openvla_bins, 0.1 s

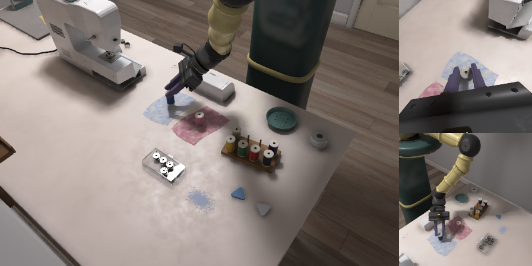R -100 -140 1054, -71 53 46, -13 -74 66, 27. Camera 1514, -4 -66 -75

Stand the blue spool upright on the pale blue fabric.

128 130 131 128 128 128 49
